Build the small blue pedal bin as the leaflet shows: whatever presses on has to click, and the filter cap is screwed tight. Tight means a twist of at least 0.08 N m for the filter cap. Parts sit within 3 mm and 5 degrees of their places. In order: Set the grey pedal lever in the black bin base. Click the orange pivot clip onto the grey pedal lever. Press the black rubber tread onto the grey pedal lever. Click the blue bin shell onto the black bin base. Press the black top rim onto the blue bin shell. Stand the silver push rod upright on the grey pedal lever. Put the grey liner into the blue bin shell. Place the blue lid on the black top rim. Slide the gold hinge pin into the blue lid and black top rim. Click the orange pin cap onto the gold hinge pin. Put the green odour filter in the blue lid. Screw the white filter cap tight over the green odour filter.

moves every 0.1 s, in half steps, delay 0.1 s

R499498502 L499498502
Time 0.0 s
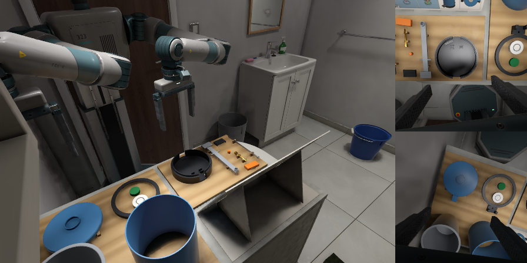C534 R408580339500600500573501568128e431547413 L476604424500600500427500432128e517557496

B501502500
B505509500
R499498502 B510519499
B515528499
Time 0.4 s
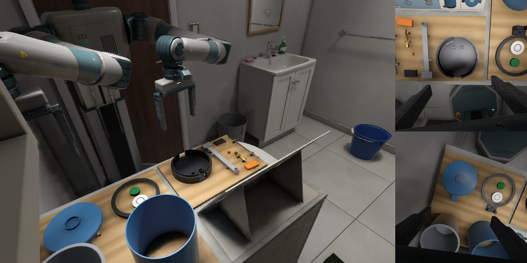C534 R409580340500600500573500568128e432547414 L478603425500600500426501432128e519557496

B520536499
B524544499
B528551498
B530556498
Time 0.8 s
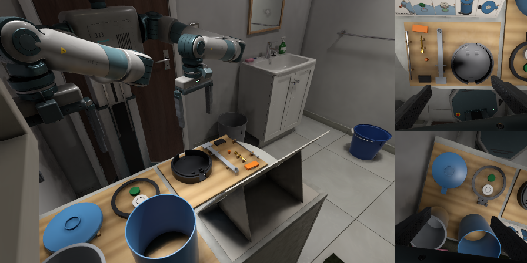C534 R427581344500600500574500568128e448547418 L496604429500600500426500432128e535557500

B532559499
B533561499
B534561498
B534561498
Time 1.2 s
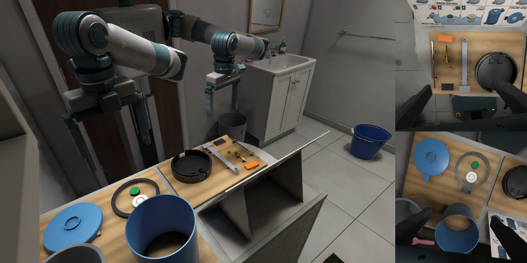C534 R454580351500600500574501567128e474547424 L523604435500600500426500433128e561557505

B532559498
B530555499
B527549499
B524543499
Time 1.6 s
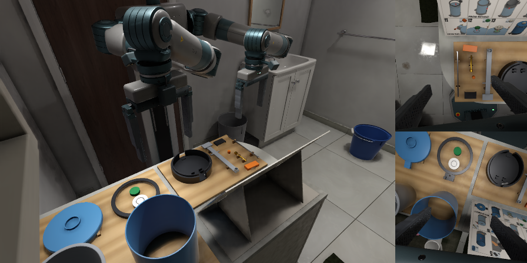C534 R480580357499600500574501567128e501547430 L550604441500600500426500433128e589557511

B519536499
B515527499
B510518499
hold
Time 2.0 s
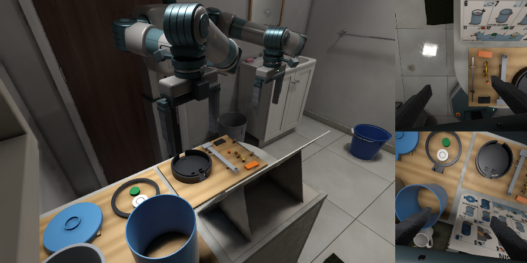C534 R495580361499600500575501567128e518547434 L565604445500600500425500433128e606557515

hold
hold
hold
hold
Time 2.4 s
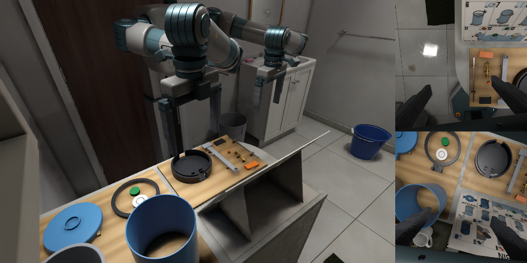C534 R495580361500600500575500566128e520547434 L565603445500600500425500434128e608557515

hold
hold
hold
hold
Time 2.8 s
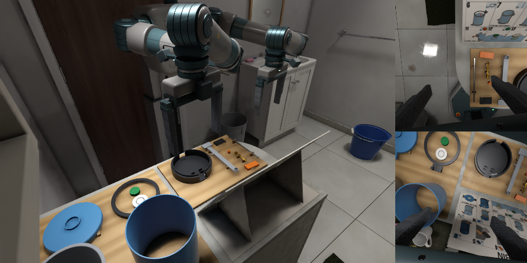C534 R496580361499600500575501567128e520547434 L566604445500600500425500433128e608557515

hold
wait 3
L498498499
L498498496497502500500
L499500492496504499500
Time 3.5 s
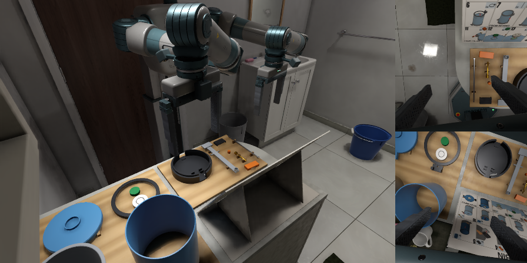C534 R496580361499600500575501567128e520547434 L566604445500600500425500433128e608557515

L499502484491504498500e502496501
L501502478488506499500e505494506
L503502470486508499500e505492506
L504502465481512498500e505492506
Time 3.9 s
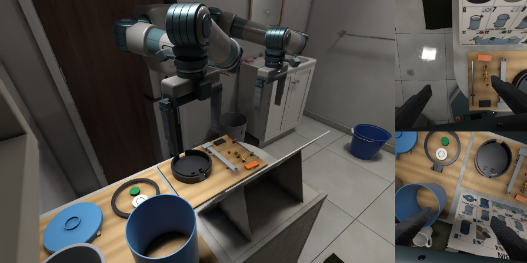C534 R496580361499600500575501567128e520547434 L566604442500600496424498435128e608556515

L507502458480514497500e505492506
L507500450475516496500e507492510
L508498446474518495500e507492510
L510496440469520494500e509492514
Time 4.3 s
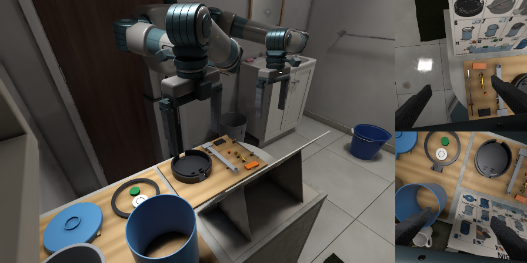C534 R495580361499600500575501567128e520547434 L567605436501599487420493441128e609555516

L511492436466524492500e511488516
L512488431463528489500e511486516
L513484427461532488500e511484516
L514478425459534484500e513482520
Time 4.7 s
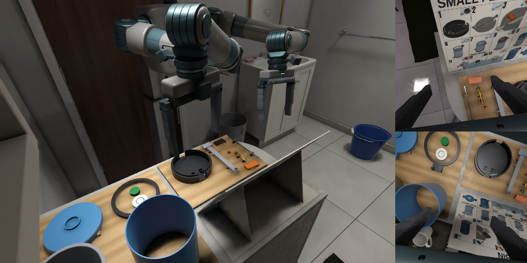C534 R496580361499600500575501567128e520547434 L569604425502595468412487455128e610553518

L512472424456536482500e511484518
L510466424454540478500e513482522
L507460425453544477500e511484521
L504452428451548473500e513482525
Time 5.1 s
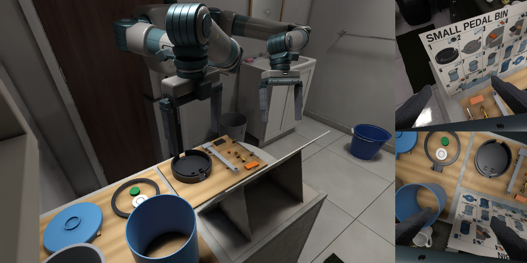C534 R496580361499600500575501567128e520547434 L572600413502585448404488476128e612550521

L498446433450550470500e513480525
L492440438448552466500e512482524
L484436448448556463500e512482527
L475432456446558459500e512478527
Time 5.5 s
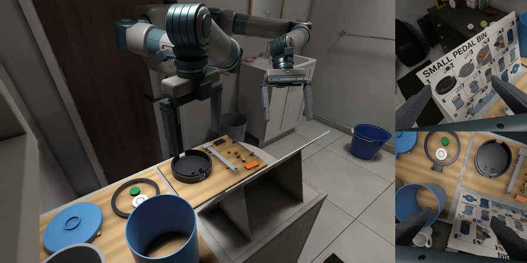C534 R496580361499600500575501567128e520548434 L572593403498569427400501504128e614546525

L466430469445562456500e513480530
L459432481445564453500e511482528
L448432496445566451500e513478532
L442436511444566448500
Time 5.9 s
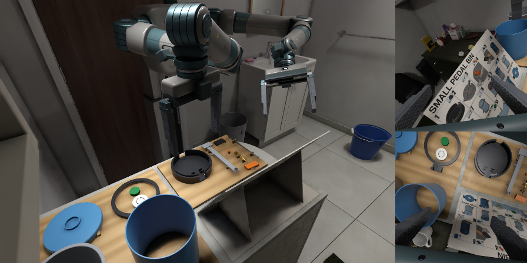C534 R496580361499600500575501567128e520547434 L567582397485548413410529531128e617543530

L433440529444568445500
L428442546441572442500
L426444562439574438500
L429448577434576432500
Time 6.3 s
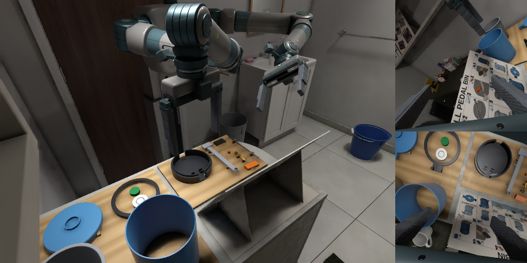C534 R496580361499600500575501567128e520548434 L558573401464528411438564545128e618540535

L438448588427574424500
Re498500496 L449452597422572418500e510470543
L465454596418566416500e509466542
L480456593416558416500e507468540
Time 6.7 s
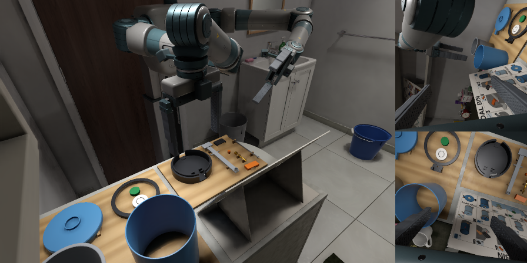C534 R496580361499600500575501567128e520548434 L549565414440516422487595529128e620536542

L492456584414552418500e507472543
L504460578415548420500e505476539
L511462571414544422500e503476535
L515466569415542423500e503482535
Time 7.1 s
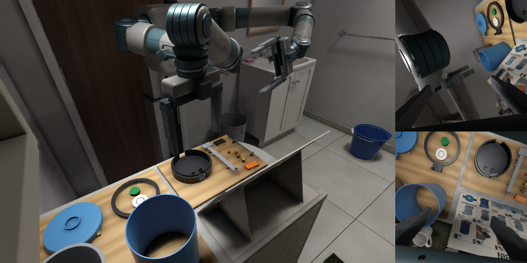C534 R496580361499600500575501567128e520547434 L548559427426513434532593482128e622531550

L515470569414542425500e504482538
L516474572414542425500e502480534
L513482575416546426500e502484534
L510490583416550426500e500484533
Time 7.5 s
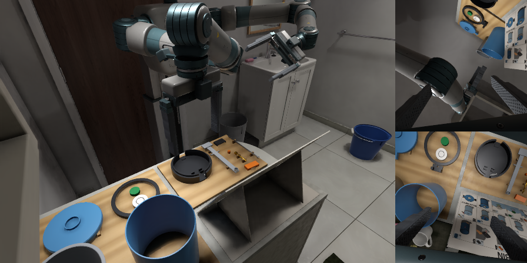C534 R496580361499600500575501567128e520547434 L550555438419517445554556437128e622527556

L504498594415558423500e500486530
L501512608418568420500
L499526620423576419500
L501540624435580420500e500492517
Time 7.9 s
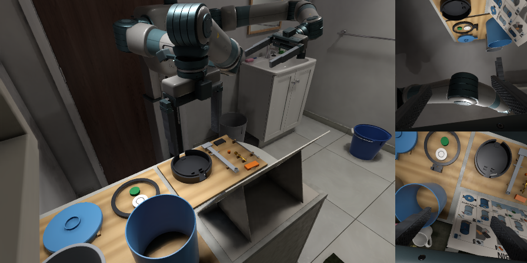C534 R496580361499600500575501567128e520548434 L552555452414531460542499409128e622525563

L509550620450578424500e500496510
L521556609463572427500e500500503
L533558598473566429500e500498497
L546556585481558433500e499498494
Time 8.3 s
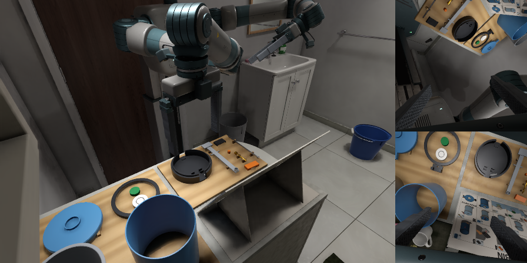C534 R496580361499600500575501567128e520547434 L553562470420557482496464407128e622524566

L556550572487552435500e500502493
L564542561490544437500e500502493
L570534550492538438500e500502493
L574526541494534442500e500500493
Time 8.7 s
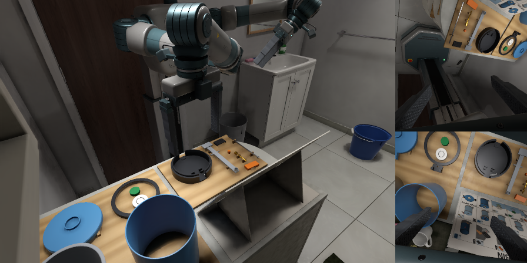C534 R496580361499600500575501567128e520547434 L562570482440580496459464416128e622524567

L576518532494528445500e499498492
L575512527496524449500e499498492
L574504521496520452500e499498492
L570498518497518455500e500502493
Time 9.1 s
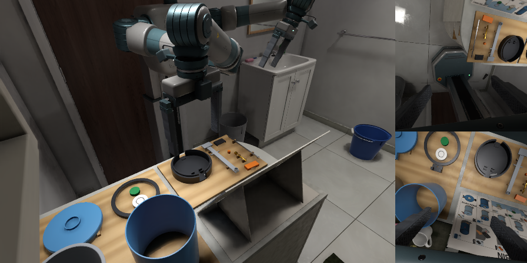C534 R496580361499600500575501567128e520548434 L574574487465594500438477425128e622524567

L564494516499514459500e500500493
L558492514498512463500e500504493
L552490511499508469500e499500494
L544488508498506473500e499500494
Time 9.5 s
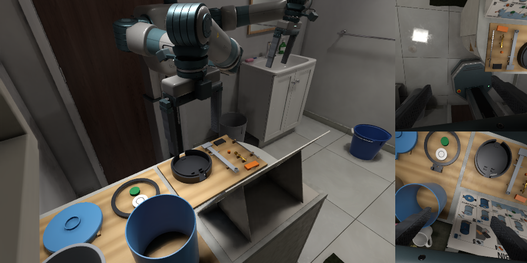C534 R496580361499600500575501567128e520547434 L585573489485599501429490431128e622523567

L536488505500504477500e501500496
L529488505499504482500e501504496
L520492503500504487500
L510494503500502490500
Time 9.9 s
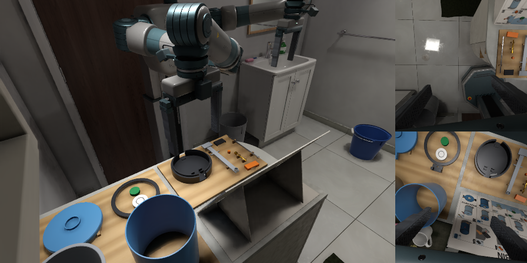C534 R496580361499600500575501567128e520547434 L591572490497600500426498433128e622523567

L504496501
hold
hold
hold
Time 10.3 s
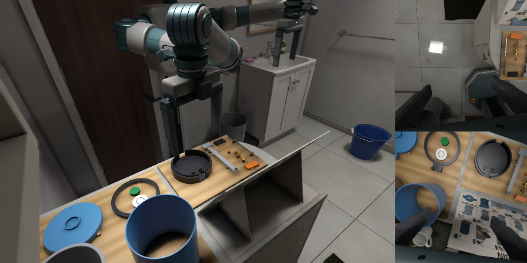C534 R496580361499600500575501567128e520547434 L592571490500600500426500433128e622524567

hold
L496496502
L493494502
hold
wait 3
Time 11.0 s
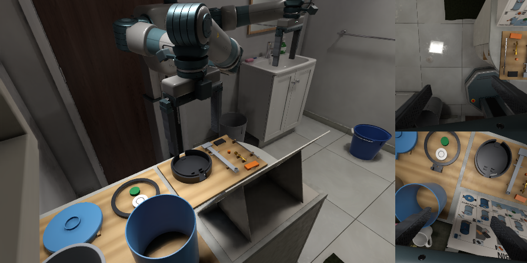C534 R496580361499600500575501567128e520547434 L592571491500600500426500433128e622523567

R496498499
R490494497499500502500
R476486492498498506500
R458474486494496511500
R439460478492494517500e483506472
R419446474489492524500e480508467
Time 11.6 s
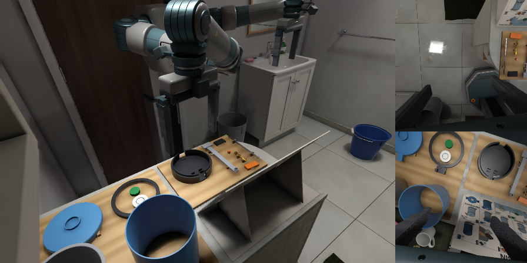C534 R492578359496600498574504567128e519547433 L592571491500600500426500433128e622523567

R402430471489490532500e475510461
R386414471488490539500e469510454
R374398475489490544500e463510447
R363384482491490551500e456510439
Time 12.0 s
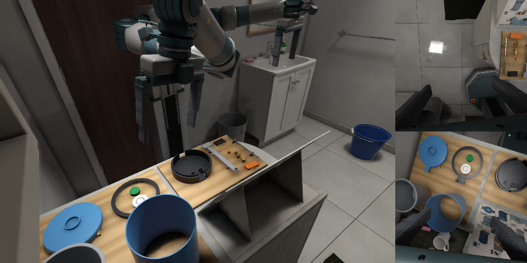C534 R480569355483598492569518570128e516548428 L592571490500600500426500433128e622523567

R356368491494490558500e451510435
R354354504496492562500e447512435
R357340520500496566500e442512434
R364330537505500569500e435514430
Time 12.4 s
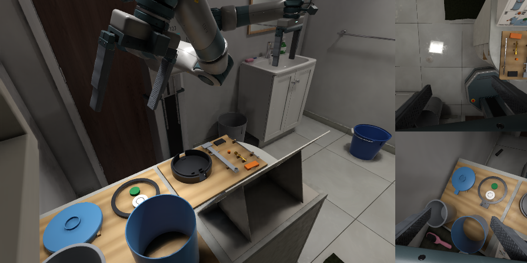C534 R457547353453587486555541572128e509549419 L592571490500600500426500433128e622523567

R378324555510506573500e430514430
R394322573514510574500e428516433
R417324590517516573500e422518434
R441330604521522571500e420518437
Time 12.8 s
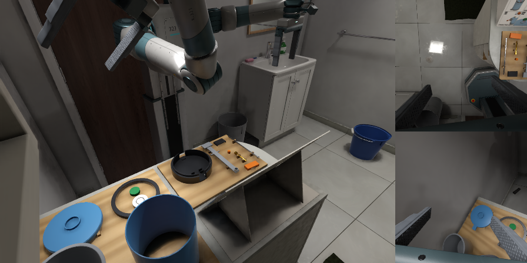C534 R440524360428568489540555574128e499551408 L592571490500600500426500433128e622523567

R466340615525528569500e416520439
R491356621526532565500e416516442
R514374624527536561500e414516445
R535394622525540557500e415518450
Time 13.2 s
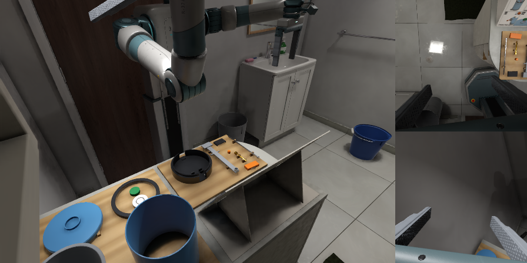C534 R433497378406534507527558576128e488553399 L592571490500600500426500433128e622523567

R552414617524544551500e417514454 L497498500
R564438611522546544500e420514460
R571458602518546539500e422514464
R577476591515544534500e426514469
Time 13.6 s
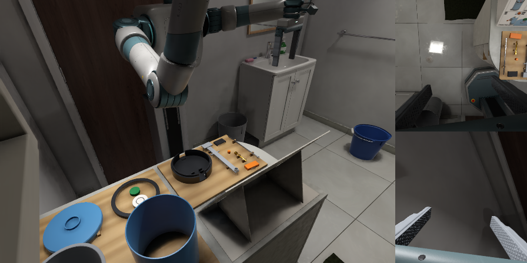C534 R441484396405506530528556578128e475556392 L592571490500600500426500433128e622523567

R575492580513540530500e431512472
R571504569510538523500e435508476
R562512557508534519500e445508481
R553516545506530515500e454506485
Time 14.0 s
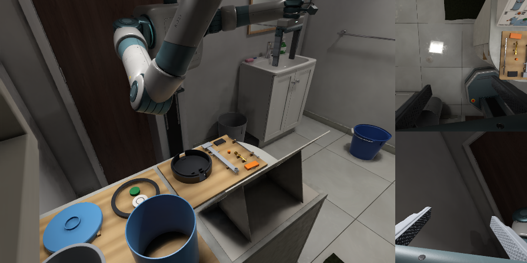C534 R453482408413489548535556575128e464557387 L592571490500600500426500433128e622523567

R543516535503524512500e464502488
R535514527501518508500e473502492
R521510519501512506500e482500494
R512506511500508503500
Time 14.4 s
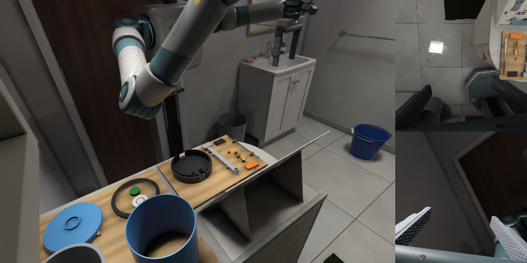C534 R460484412420483558540557572128e458558385 L592571490500600500426500433128e622523567

hold
hold
hold
hold
hold
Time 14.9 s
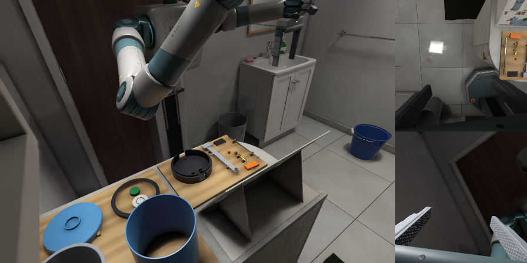C534 R462485414422482560542557571128e456558385 L592571490500600500426500433128e622523567

R496498502
R495498504
hold
R495498504
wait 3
R498500503
R502502511498502499500
R509508524496506499500
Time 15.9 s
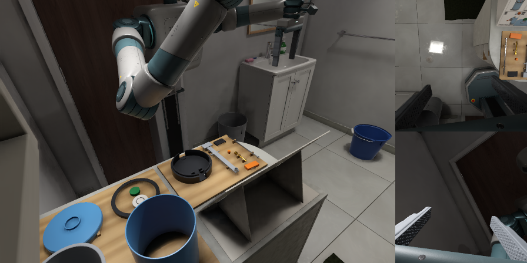C534 R461485414422482560542557571128e456558385 L592571490500600500426500433128e622523567

R517516540493512500500e494498498
R526526558488518499500e492496497
R536536572485522496500e488496496
R546550585482528494500e486494495
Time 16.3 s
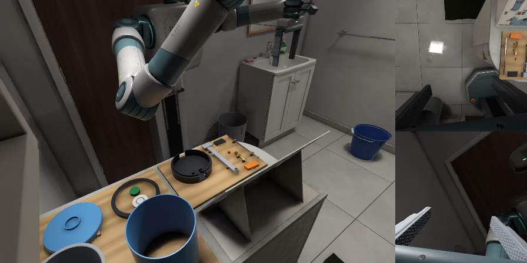C534 R463487418424483563544558568128e455558384 L592571490500600500426500433128e622523567

R553564595477530490500e486494495
R561582602472534487500e482494494
R565602602468534483500e482494494
R569620598463536479500e478494493
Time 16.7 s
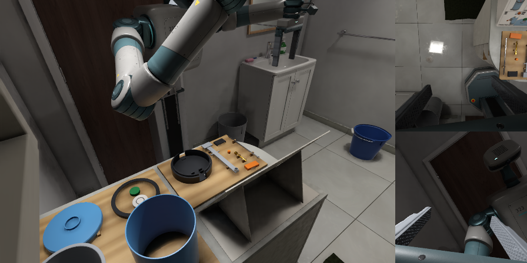C534 R471496432435494576556563553128e453558384 L592571490500600500426500433128e622523567

R572640590461534475500e478494493
R571654579457532470500e473494492
R569668565453528467500e473494492
R565678547451524463500e475494493
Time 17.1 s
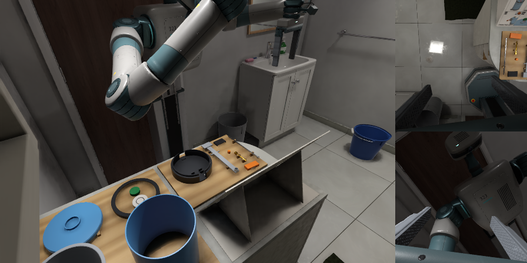C534 R482515447449516585571564530128e450557383 L592571490500600500426500433128e622523567

R560682530447518460500e469492491
R554682511446512459500e470492493
R546678495446506459500e470492493
R540668480446500459500e470492493
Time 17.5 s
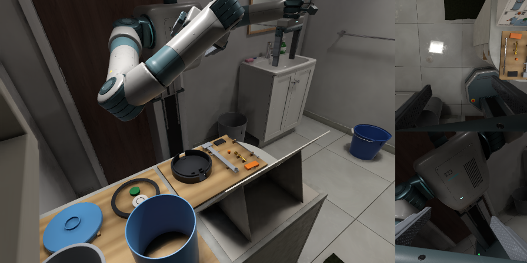C534 R492543453464546581584554507128e446556382 L592571490500600500426500433128e622523567

R533656470447496460500e472494494
R527640461451492463500e472494494
R522626454454488465500e478494496
R518608453459486469500e478494496
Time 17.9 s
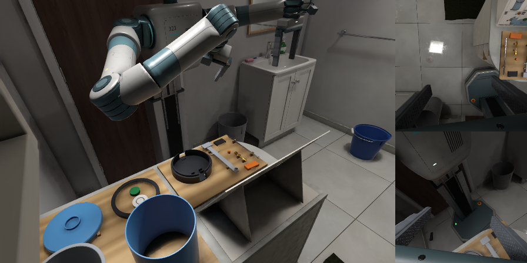C534 R498568449476572565593535495128e442555381 L592571490500600500426500433128e622523567

R514592455462486474500e482496497
R511574458467486477500e482498497
R508558466472488481500e487498498
R506542472478490486500e491498498
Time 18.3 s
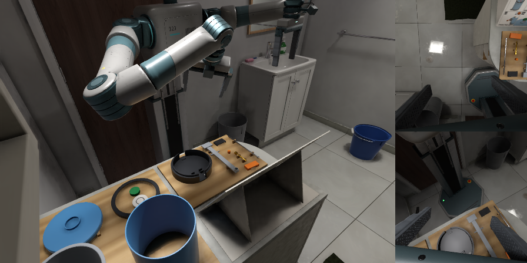C534 R501584442484587547598520497128e439554380 L592571490500600500426500433128e622523567

R503528480484492491500
R501516488
R499506494495498496500
R498502499
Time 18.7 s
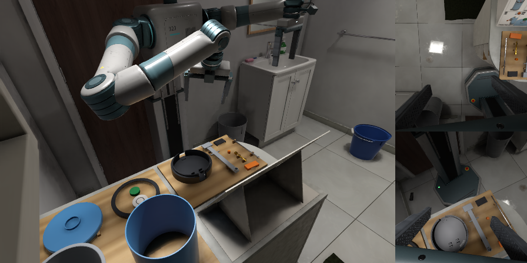C534 R502589439487591539599514500128e437554380 L592571490500600500426500433128e622523567

hold
hold
R507512498495490494460e506490499
R516534492488478489460e511486498
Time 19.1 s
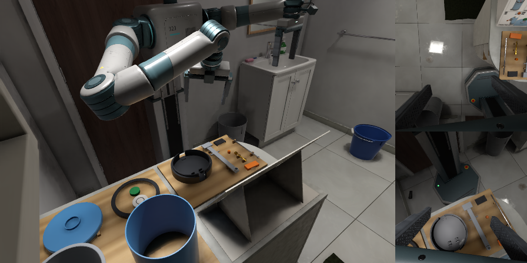C534 R502590438488592537599513500128e437554380 L592571490500600500426500433128e622523567

R529578485479462481460e516510502
R539620479473452477460e524540511
R546656479469444474460e528566519
R548674483467442475483
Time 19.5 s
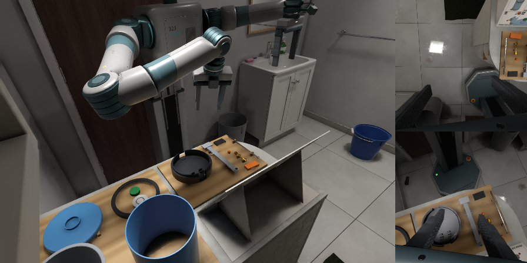C534 R506599436490596528599506515057e439555380 L592571490500600500426500433128e622523567

R546678485467442477500
R541674486467446480500
R532652487474456485500
R523626490478466489500
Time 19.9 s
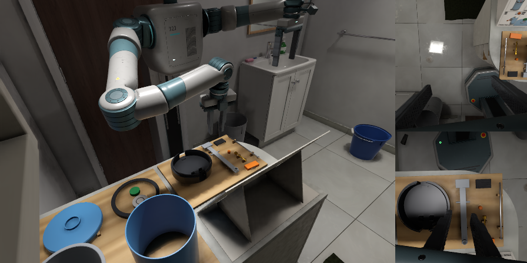C534 R513626433496599510590500543040e444567384 L592571490500600500426500433128e622523567

R513582492
R505544496
R501516498497496498500
hold
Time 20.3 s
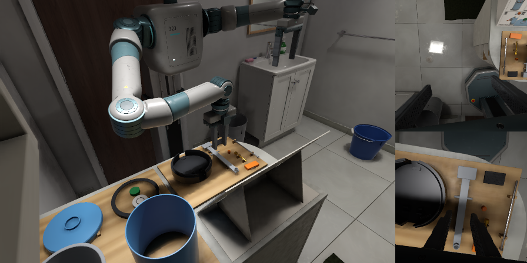C534 R517642432499600500583500556040e445574387 L592571490500600500426500433128e622523567

hold
hold
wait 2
R500530497
R501560496
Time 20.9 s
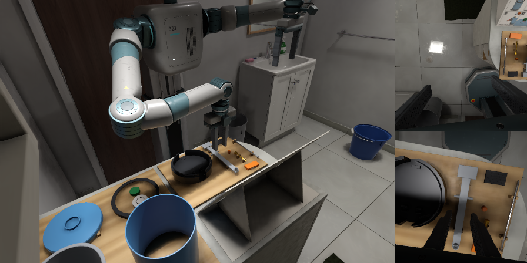C534 R517642432500600500583500556040e445575387 L592571490500600500426500433128e622523567

R501578498
R500574500
R500556503
R499538502
